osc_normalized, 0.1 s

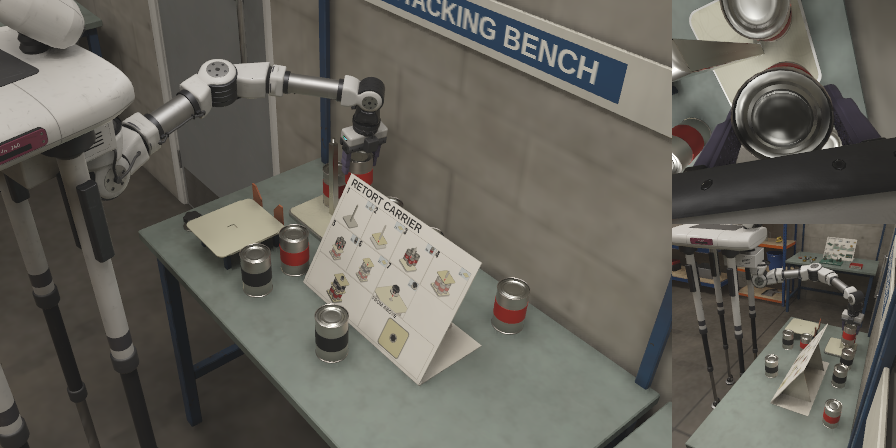R 842 -227 988, 5 18 -98, 95 -32 -1, 73. Base. Camera -450 -1278 2040, 60 53 -60, 66 -75 0

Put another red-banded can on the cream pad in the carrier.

[0.018, 0.024, -0.105, 0.013, -0.003, 0.053, -0.15, 0.000, 0.000, 0.000]
